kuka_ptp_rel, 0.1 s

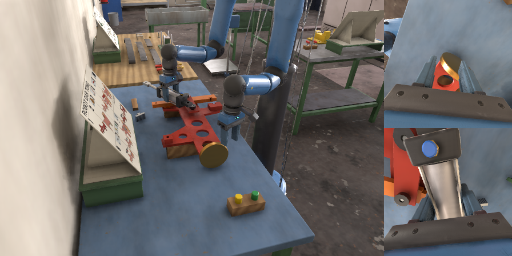R joints -20 7 99 0 -107 91, 452 -81 147, -1 0 -100, 94 33 -1, 50. L joints 24 -3 111 0 -108 -101, 381 351 148, 0 0 -100, 97 24 0, 46. Torso joints 830. Base. Camera 890 1099 765, -36 -77 -54, -91 42 0

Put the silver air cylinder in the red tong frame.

R: PTP_REL {A1 -1.63, A2 3.00, A3 -5.14, A4 -0.19, A5 2.15, A6 5.66}
R: GRIP(40.3)
L: PTP_REL {A1 -0.03, A2 0.05, A3 -0.08, A4 -0.01, A5 0.01, A6 0.03}
